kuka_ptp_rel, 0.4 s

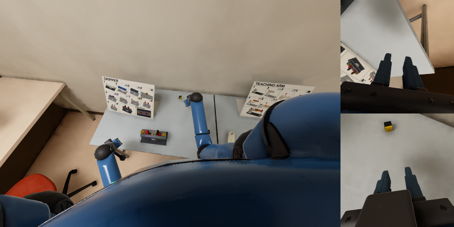R joints 10 5 101 0 -78 -18, 560 -302 129, 47 -9 -88, 10 -98 15, 31. L joints 10 -24 128 0 -76 15, 382 270 126, 46 8 -89, -40 91 -13, 26. Torso joints 768. Base. Head -16 60. Camera 94 -18 876, 48 -13 -87, -27 -96 0

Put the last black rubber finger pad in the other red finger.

R: PTP_REL {A1 0.00, A2 0.08, A3 0.55, A4 0.00, A5 -0.62, A6 0.00}
L: PTP_REL {A1 0.01, A2 0.05, A3 0.59, A4 0.01, A5 -0.63, A6 -0.01}
SET_torso({t1 -30.0})
